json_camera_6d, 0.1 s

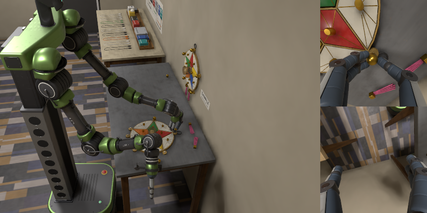R -43 378 1318, -4 76 64, -4 -64 76, 126, tips 0 -75 146, 12 74 147, -12 74 147. L 106 151 1790, -3 77 64, 75 -41 52, 14, tips 0 15 145, 12 -17 147, -12 -15 147. Base. Camera 2110, 4 -77 -64
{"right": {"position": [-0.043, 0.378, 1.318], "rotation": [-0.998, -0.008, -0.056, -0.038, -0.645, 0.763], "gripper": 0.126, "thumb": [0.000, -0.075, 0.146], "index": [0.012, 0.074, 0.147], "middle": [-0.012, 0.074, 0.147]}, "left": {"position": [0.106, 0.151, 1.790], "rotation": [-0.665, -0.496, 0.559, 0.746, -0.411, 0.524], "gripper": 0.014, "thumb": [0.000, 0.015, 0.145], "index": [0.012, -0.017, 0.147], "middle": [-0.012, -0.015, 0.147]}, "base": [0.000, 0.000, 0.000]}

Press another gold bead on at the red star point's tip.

{"right": {"position": [-0.043, 0.378, 1.318], "rotation": [-0.998, -0.008, -0.056, -0.038, -0.645, 0.763], "gripper": 0.126, "thumb": [0.000, -0.075, 0.146], "index": [0.012, 0.074, 0.147], "middle": [-0.012, 0.074, 0.147]}, "left": {"position": [0.106, 0.151, 1.791], "rotation": [-0.665, -0.494, 0.560, 0.746, -0.410, 0.524], "gripper": 0.000, "thumb": [0.000, 0.003, 0.140], "index": [0.012, -0.005, 0.143], "middle": [-0.012, -0.004, 0.143]}, "base": [0.000, 0.000, 0.000]}
